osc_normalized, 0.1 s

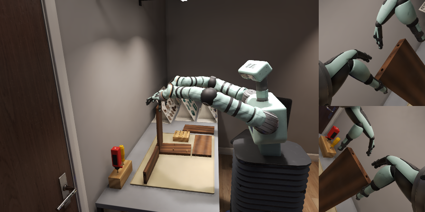R 694 -117 353, 32 13 -94, 83 44 35, 81, tips 13 -11 103, 18 88 105, 3 89 105. L 713 -22 348, 32 -18 -93, -86 35 -36, 81, tips 12 10 103, 18 -89 104, 4 -90 105. Base. Camera 349 1390 821, 21 -93 -31, -98 -21 -4

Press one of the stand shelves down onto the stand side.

[0.022, -0.003, -0.066, 0.013, 0.032, -0.010, -1.00, 0.000, 0.000, 0.000, 0.000, 0.000, 0.000, 0.000, 0.000, 0.000, -0.018, -0.017, -0.054, 0.023, 0.025, 0.014, -1.00, 0.000, 0.000, 0.000, 0.000, 0.000, 0.000, 0.000, 0.000, 0.000, 0.000, 0.000, 0.000]
